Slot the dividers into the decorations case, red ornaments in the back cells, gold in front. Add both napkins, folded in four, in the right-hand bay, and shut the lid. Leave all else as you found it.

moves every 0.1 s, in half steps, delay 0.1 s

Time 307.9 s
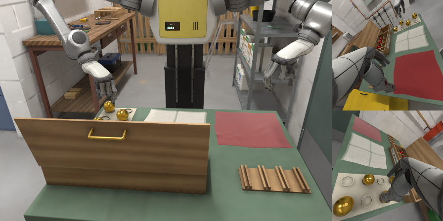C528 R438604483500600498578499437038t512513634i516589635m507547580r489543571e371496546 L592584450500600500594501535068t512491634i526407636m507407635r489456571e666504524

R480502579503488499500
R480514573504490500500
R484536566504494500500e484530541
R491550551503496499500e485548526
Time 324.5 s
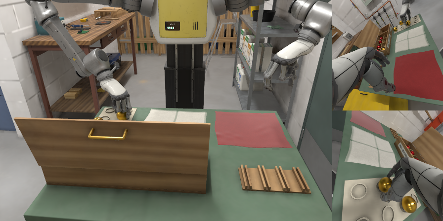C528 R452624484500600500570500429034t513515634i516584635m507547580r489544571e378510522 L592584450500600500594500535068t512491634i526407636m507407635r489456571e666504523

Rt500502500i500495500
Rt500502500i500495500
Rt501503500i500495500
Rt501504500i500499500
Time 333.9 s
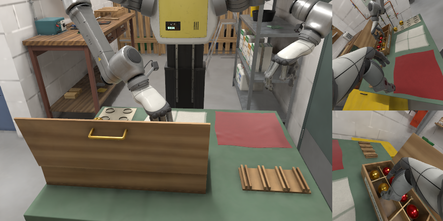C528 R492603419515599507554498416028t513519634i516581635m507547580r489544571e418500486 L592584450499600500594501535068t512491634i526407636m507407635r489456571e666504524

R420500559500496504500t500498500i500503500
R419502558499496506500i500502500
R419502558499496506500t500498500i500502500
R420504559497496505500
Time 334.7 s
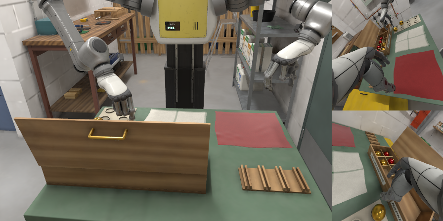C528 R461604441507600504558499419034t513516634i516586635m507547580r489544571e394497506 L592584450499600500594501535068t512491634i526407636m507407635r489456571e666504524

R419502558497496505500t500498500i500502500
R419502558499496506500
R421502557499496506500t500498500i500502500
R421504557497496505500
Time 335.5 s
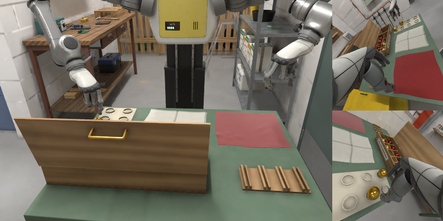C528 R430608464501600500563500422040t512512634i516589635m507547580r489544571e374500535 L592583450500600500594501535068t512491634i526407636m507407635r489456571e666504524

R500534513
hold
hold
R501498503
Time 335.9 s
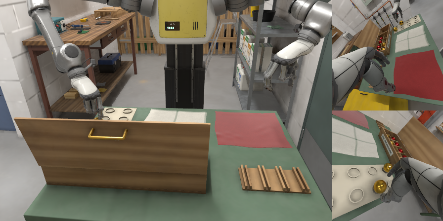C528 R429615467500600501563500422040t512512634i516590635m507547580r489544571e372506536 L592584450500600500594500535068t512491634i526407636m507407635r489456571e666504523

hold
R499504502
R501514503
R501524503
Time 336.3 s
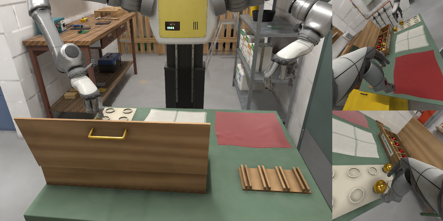C528 R429616467500600501563500422040t512512634i516590635m507547580r489544571e372508536 L592584450500600500594500535068t512491634i526407636m507407635r489456571e666504523

R501534503498502499500
R501534503
R503528504
R503516504
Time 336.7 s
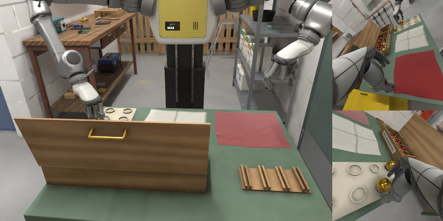C528 R429623468500600500562500422040t512512634i516590635m507547580r489544571e371514535 L592584450500600500594500535068t512491634i526407636m507407635r489456571e666504524

R501506503
hold
hold
Rt500502500i500496500
Rt501503500i500495500
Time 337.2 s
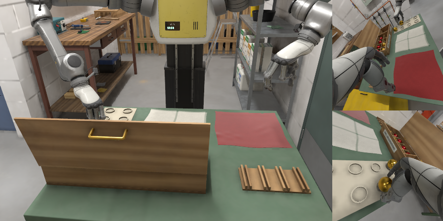C528 R430624468500600500562500422040t512512634i516590635m507547580r489544571e371516536 L592584450500600500594500535068t512491634i526407636m507407635r489456571e666504524

Ri500495500
Rt500503500i500495500
Ri500495500
Ri500495500
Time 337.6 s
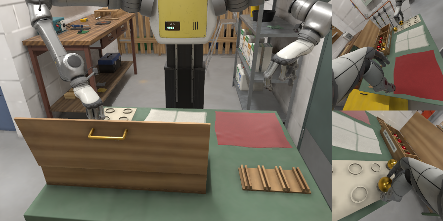C528 R430624468501600500562500422033t513516634i516582635m507547580r489544571e371516536 L592584450500600500594500535068t512491634i526407636m507407635r489456571e666504523

Rt500502500i500495500
Rt500503500i500496500
Rt501504500i500496500
Rt500503500i500497500
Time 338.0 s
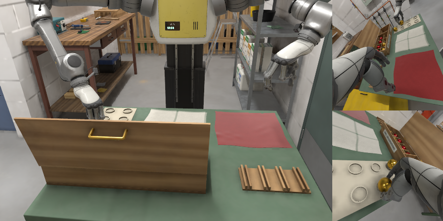C528 R430624468501600500562500422030t513517634i516579636m507547580r489544571e371516536 L592584450500600500594500535068t512491634i526407636m507407635r489456571e666504523

Rt500507499i501493499m500500498r500500498
Rt500511499i501489498m500500496r500500497
Rt500511499r500500497
Rt500512499i501487498m500500497r500500497
Rt500512498m500500497r500500497
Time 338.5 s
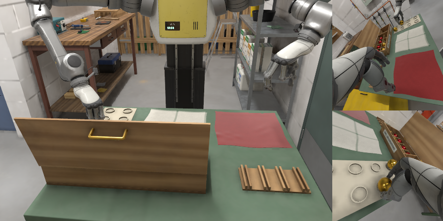C528 R430624468500600500562500422028t513518634i516578635m507547576r489544568e371516536 L592584450500600500594500535068t512491634i526407636m507407635r489456571e666504523

Rt501513498m500500497r500500497
Rt501513498m500500497r500501497
Rt501512498m500500497r500501497
Rt501512498m500500497r500501497
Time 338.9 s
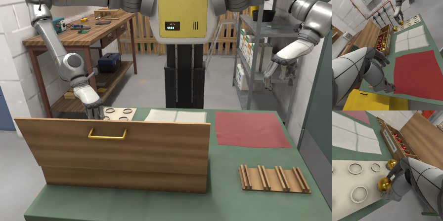C528 R430624468500600500562500422028t513518634i516578636m507547573r489544564e371515536 L592584450500600500594500535068t512491634i526407636m507407635r489456571e666504523

R502500501t500512498m500500497r500501497
Rt500512498m500501497
Rt500512498r500501498
Rt500513498r500501499
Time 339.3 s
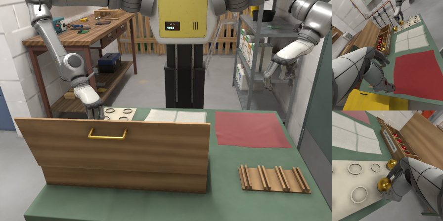C528 R430624468500600500562500422029t513518634i516577636m507548569r489546561e371516535 L592584450500600500594500535068t512491634i526407636m507407635r489456571e666504523

Rt500513498m500501499
R499496502t500513498
R499480502t500512498
R500456500t500513498
R502430496t500513498
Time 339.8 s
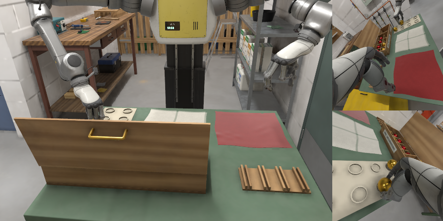C528 R430622467500600500562500422029t513518634i516577636m507549568r489546560e372512536 L592584450500600500594500535068t512491634i526407636m507407635r489456571e666504523

R502414492t500513498
R510416483t500512498
R520432472503502499500t500512498
R539458457504502495500t500512498
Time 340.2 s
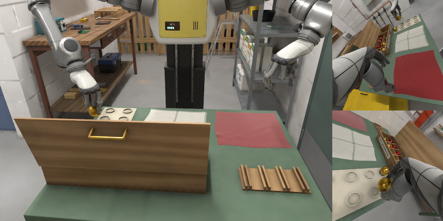C528 R431605465501600500562499422029t513518634i516577636m507549568r489546560e375497534 L592583450500600500594500535068t512491634i526407636m507407635r489456571e666504523

R556480445505504494500t500512498
R565492438505504494500t500513498
R568494437504504495500t500512499i502488497
R570494438503504493500t500512499
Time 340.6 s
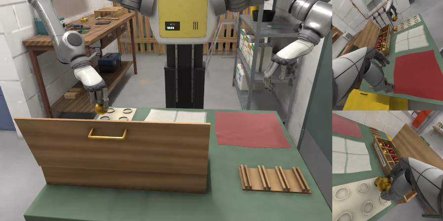C528 R443602453505600504560500420029t513518634i516577636m507549568r489546560e384494519 L592584450500600500594500535068t512491634i526407636m507407635r489456571e666504523

R570494438503506493500t500512498
R567496439503506493500t500513498
R568496437503504493500t500514498
R568498437503504493500t500513499
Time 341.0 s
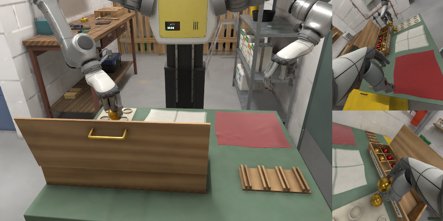C528 R456601441510599507558500418029t513517634i517577635m507549568r489546560e392495509 L592584450500600500594500535068t512491634i526407636m507407635r489456571e666504524

R568496437503504493500t500513499
R565496438502506492500t500513499
R564502440502506492500t500513498
R553522446t500513498
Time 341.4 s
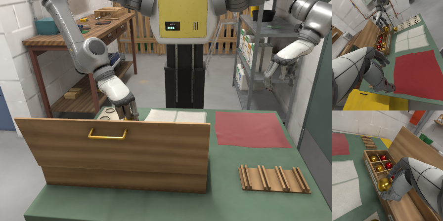C528 R472601426516598511555500416029t513518634i517577635m507549568r489546560e407498493 L592584450500600500594500535068t512491634i526407636m507407635r489456571e666504524

R540540453501502498500t500513498
R523546467t500513498
R510538478t500513498
R502522492t501513498
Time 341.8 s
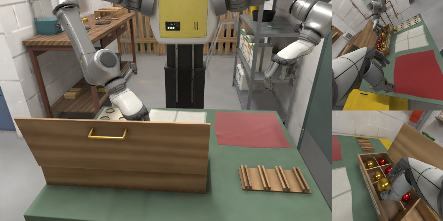C528 R480608416517598512554501416029t513518634i517577635m507549568r489546560e415507487 L592584450500600500594500535068t512491634i526407636m507407635r489456571e666504524

Rt501513498
Rt501513498
Rt501513498
Rt501513498
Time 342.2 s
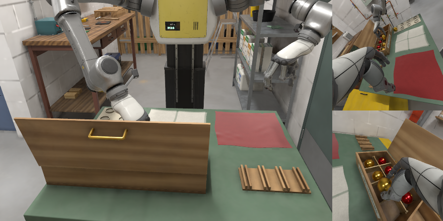C528 R480610415517598511554500416029t513518634i517577635m507549568r489546560e415508486 L592584450500600500594501535068t512491634i526407636m507407635r489456571e666504524

Rt501512498
Rt501512498
R495498502t501513498
Rt501513498
Rt501513498
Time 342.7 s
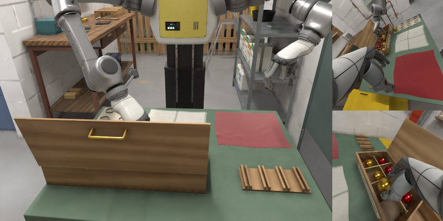C528 R480610415517598511554500416029t513518634i517577635m507549568r489546560e415508487 L592584450500600500594501535068t512491634i526407636m507407635r489456571e666504524

Rt501513498
Rt501513499
R498500504t501513499
R498506504t501513498
R499514502t501513498
R499520502499500497500t501513498
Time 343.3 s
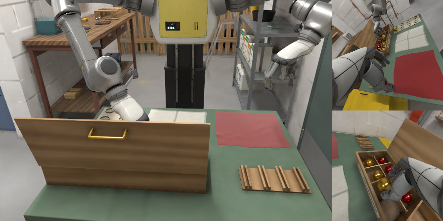C528 R480611415517598511554500416029t513518634i517577635m507549568r489546560e415510486 L592584450500600500594501535068t512491634i526407636m507407635r489456571e666504524

R499520502t501513498
R498522504t501513498
R498522504t501513498
R498524504t501512498
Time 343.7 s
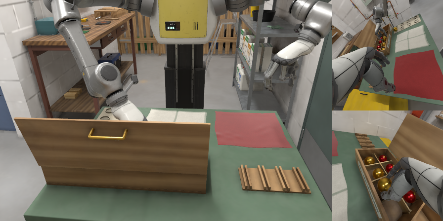C528 R480616415518598511554499416029t513518634i517577635m507549568r489546560e414515486 L592584450500600500594501535068t512491634i526407636m507407635r489456571e666504524

R499520502t501512498
R499514502t501513498
R498508504
hold
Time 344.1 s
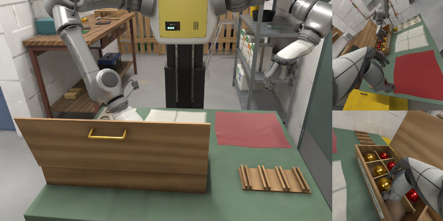C528 R480620415518598511554499416029t513518634i517577635m507549568r489546560e414519486 L592584450500600500594501535068t512491634i526407636m507407635r489456571e666504524

hold
R499498502
hold
Rt500506499i500494499
Rt500499500i500499500
Ri500501500
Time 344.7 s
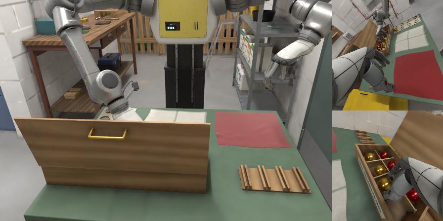C528 R480621415518598511554499416030t513517634i517577635m507549568r489546560e414519486 L592584450500600500594501535068t512491634i526407636m507407635r489456571e666504524

hold
Rt500500499i500501500
Rt500499500i500501500
Rt499498500i500503500
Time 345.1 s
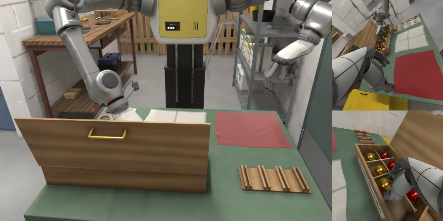C528 R480621415518598511554499416032t513516634i517579635m507549568r489546560e414519486 L592584450500600500594501535068t512491634i526407636m507407635r489456571e666504524

Ri500502500
Rt500501500i500504500m500499505r500498504
Rt500501500
Ri500502500m500499504
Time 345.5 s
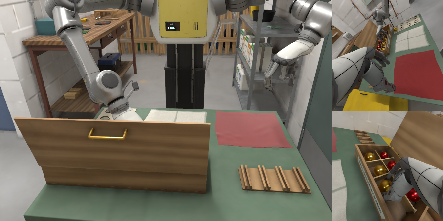C528 R480621415518598511554499416034t513515634i517582635m507548570r489545562e414519486 L592584450500600500594501535068t512491634i526407636m507407635r489456571e666504524

Rt500501500m500499504r500499504
Rt500502500m500499505r500499505
Rm500500506r500499505
Rr500500504
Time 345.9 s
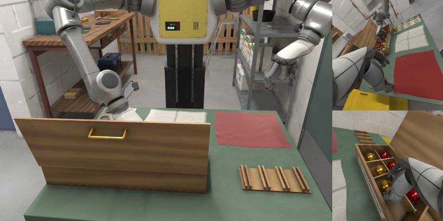C528 R480621415518598511554499416033t513516634i517583635m507547576r489543568e414519486 L592584450500600500594501535068t512491634i526407636m507407635r489456571e666504524

Rm500500503
R500498504
Rr500500501
hold
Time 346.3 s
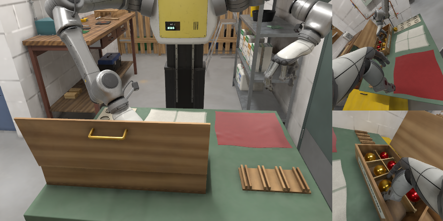C528 R480621416518598511554499416032t513517634i517583635m507547580r489544571e414519486 L592584450500600500594501535068t512491634i526407636m507407635r489456571e666504524

hold
R499476502
R496452503t500504500i500495500m500500499r500500499
R496428509t500501500i499499500m500501500r500500501
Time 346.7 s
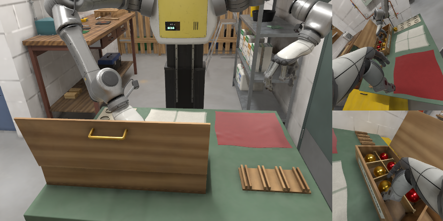C528 R480616415519598511554499416031t513518634i517583635m507547580r489544571e414514487 L592584450500600500594500535068t512491634i526407636m507407635r489456571e666504524

R490418517i500501500r500500501
R471432533498500504500i500503500m500500501r500500501
R451460547497498507500t500499500i500502500
R435486557496496509500t500498500i500502500
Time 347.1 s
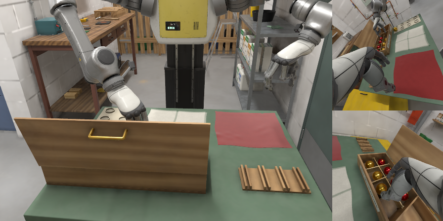C528 R475603421516598509554499416031t513518634i516583635m507547580r489544572e408501492 L592584450499600500594501535068t512491634i526407636m507407635r489456571e666504524

R427498560495496511500
R423506563494496513500t500497500i500503500
R424506561494496513500t500498500i500501500
R426506562494496513500t499496500i500504500
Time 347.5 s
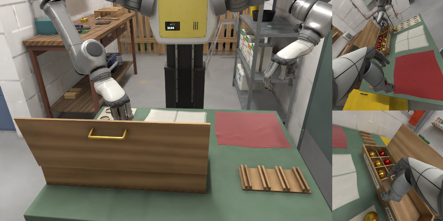C528 R459604433507600504556499417035t513516634i516586635m507547580r489544572e396498503 L592584450499600500594501535068t512491634i526407636m507407635r489456571e666504524

R430508562495494511500t500499500i500501500
R444526555496496509500t500497500i500503500e461514539
R465546545497498505500e472536522
R485552531e484542506
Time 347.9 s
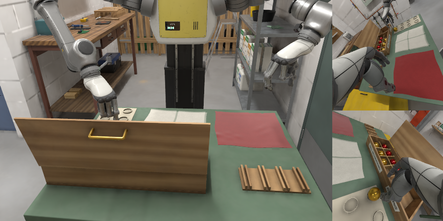C528 R448609445501600500558500419039t512513634i516589635m507547580r489544572e387501512 L592583450500600500594501535068t512491634i526407636m507407635r489456571e666504524

R496542518
R500522509500500500500
hold
R500498504
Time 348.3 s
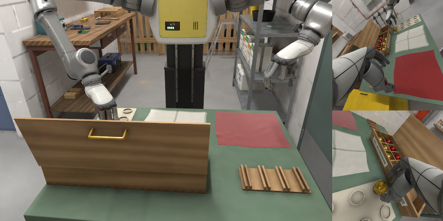C528 R447615447500600500558500419040t512512634i516589635m507547580r489544572e385506513 L592584450500600500594500535068t512491634i526407636m507407635r489456571e666504524

hold
R499500502
R500508500
R500520500
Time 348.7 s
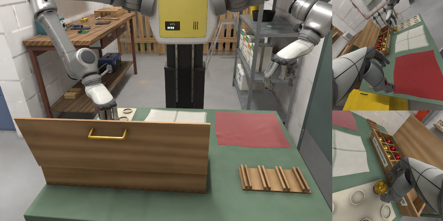C528 R447616447501600500558500419040t512512634i516589635m507547580r489544572e385507512 L592584450500600500594500535068t512491634i526407636m507407635r489456571e666504524

R499530502
R499536502499498502500
R501532503
R499522502
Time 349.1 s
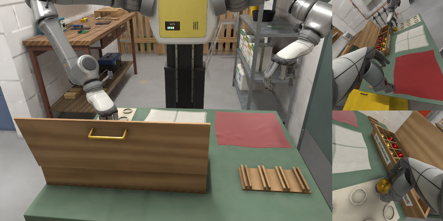C528 R447623447500600500559500419040t512512634i516589635m507547580r489544572e385513511 L592584450500600500594500535068t512491634i526407636m507407635r489456571e666504524

R499510502
hold
hold
Rt500501500i500498500
Rt501504500i500495500
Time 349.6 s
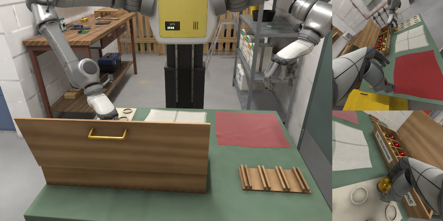C528 R447624447500600500559500419039t512512634i516589635m507547580r489544572e385515511 L592584450500600500594500535068t512491634i526407636m507407635r489456571e666504524

hold
Ri500495500
Ri500495500
Rt500501500i500495500
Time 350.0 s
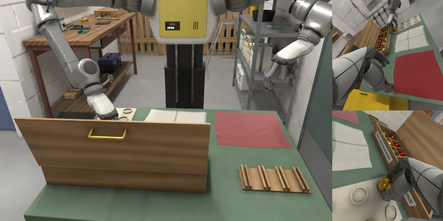C528 R447624447500600500559500419033t513516634i516583635m507547580r489544572e385515511 L592584450500600500594500535068t512491634i526407636m507407635r489456571e666504524

Rt500502500i500495500
Rt501503500i500495500
Rt501504500i500499500
Rt500503500i500496499r500500499
Rt500507499i501492498m500500497r500500497
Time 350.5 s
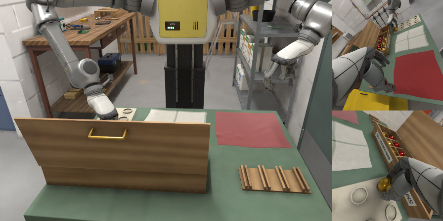C528 R447624447500600500559500419030t513517634i516580636m507547580r489544572e385515511 L592584450500600500594500535068t512491634i526407636m507407635r489456571e666504524

Rt500511499i501488498
Rt500511498m500500496r500500497
R501494503t501512498i501488498m500500497r500500497
R501478503t500512498m500500497r500500497
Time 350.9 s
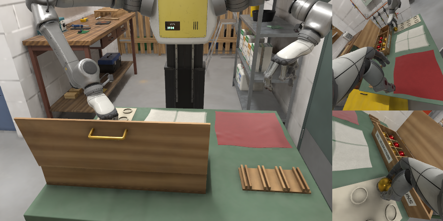C528 R447624447500600500559500419028t513518634i516578635m507547577r489544568e385515511 L592584450500600500594500535068t512491634i526407636m507407635r489456571e666504524

R499456502t500512499m500500497r500500497
R499430497t500512499m500500497r500500497
R500414491t500512499m500500497r500501497
R505416480t500512498m500500497r500501497
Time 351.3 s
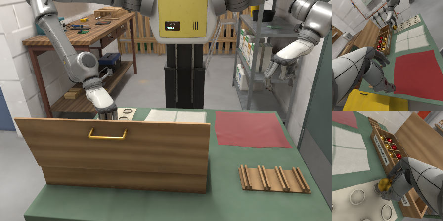C528 R447614446500600500559500419028t513518634i516578635m507547573r489544565e386503513 L592584450500600500594500535068t512491634i526407636m507407635r489456571e666504524

R513432469502504501500t500512498m500500497r500501497
R527456449504506502500t500512498m500500497r500501498
R539476432504508502500t500512498m500501498r500501498
R545488424504510502500t500512498m500501498r500502499
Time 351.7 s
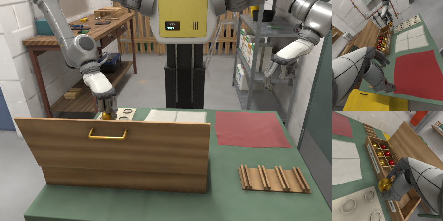C528 R451602437500600501557501418028t513518634i516578635m507547569r489545561e396492505 L592583450500600500594500535068t512491634i526407636m507407635r489456571e666504524

R548496423504510502500t500512498m500501499
R542516431501508503500t500512498m500501499
R533534445t500512498
R520542463t500512498
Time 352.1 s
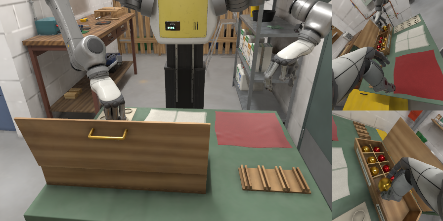C528 R459602423499600504552504414029t513518634i516578635m507548568r489547560e408492495 L592584450500600500594500535068t512491634i526407636m507407635r489456571e666504524

R510538478t500512499
R503524493498502499500t500512499
R500508500t500512498
Rt500512498
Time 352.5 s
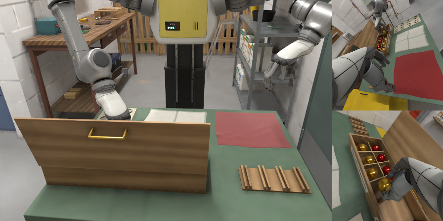C528 R463610417499600504551504414029t513518634i516578635m507549567r489547560e412500490 L592584450500600500594500535068t512491634i526407636m507407635r489456571e666504524

Rt500512498
Rt500512498
R497504501t500512498
R497510501t500512498
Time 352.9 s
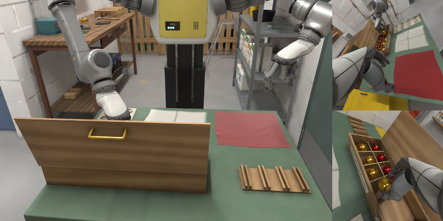C528 R463610417499600503551504414029t513518634i516578635m507549567r489547560e412500490 L592584450500600500594501535068t512491634i526407636m507407635r489456571e666504524

R498516504t500512498
R498520504t500512498
R498524504t500512498
R497524501t500512498
